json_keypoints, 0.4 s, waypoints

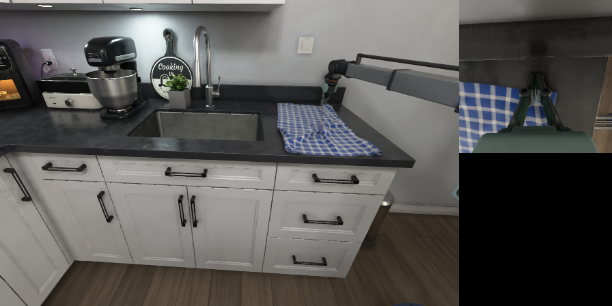R 997 296 933, 30 3 -95, 0 -100 -3, 2. Base. Camera -341 804 1314, 87 5 -50, 6 -100 1
{"arm": {"points": [961.5, 292.8, 1047.4, 997.0, 307.2, 933.1, 997.1, 284.9, 932.5]}, "base": [0.0, 0.0, 0.000]}

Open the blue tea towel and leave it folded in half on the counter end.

{"arm": {"points": [958.6, 294.7, 1082.3, 993.9, 308.1, 967.9, 994.0, 287.5, 967.4]}, "base": [0.0, -0.1, 0.000]}
